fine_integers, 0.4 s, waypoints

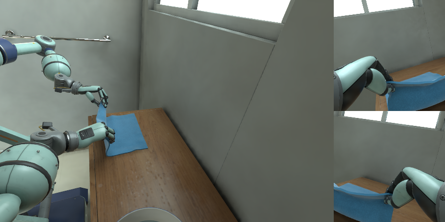R 495 -97 92, 48 43 -76, 84 0 54, 0, tips 15 37 125, 21 48 125, 4 48 125, -13 47 122. L 499 135 91, 47 -43 -77, -85 0 -52, 0, tips 16 -39 125, 22 -50 126, 3 -47 124, -12 -47 122. Camera 473 -627 548, 37 76 -53, 92 -37 11
49481,-9663,9234,18956,21582,10546,0,1469,3697,12451,2110,4821,12497,446,4789,12524,-1274,4682,12177,49899,13491,9090,-19084,21669,-10436,0,1633,-3859,12497,2152,-5019,12562,323,-4662,12448,-1223,-4718,12177

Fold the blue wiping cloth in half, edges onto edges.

52884,-9690,9242,21852,23118,8107,0,2053,7617,10319,1819,2437,11201,481,3581,11839,-1272,4672,12173,53256,13620,8856,-21983,23058,-7871,0,2028,-7909,10172,1764,-2544,11271,466,-3768,11831,-1222,-4767,12173
